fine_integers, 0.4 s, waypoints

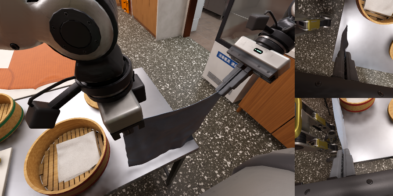R 268 -310 1068, -1 65 -76, 100 2 0, 2. L 264 -54 1068, 0 -9 -100, 100 2 0, 2. Base. Head -24 48. Camera 112 -32 1322, 61 -27 -74, -41 -91 0
26771,-31043,106757,-17907,-18346,-6582,170,26372,-5394,106850,21490,21996,-943,178,0,0,0,-4186,8393

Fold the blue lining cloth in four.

26347,-31060,104884,-17913,-18340,-6579,0,25972,-5404,104997,21495,21999,-937,0,-33,-1,-2,-4186,8395
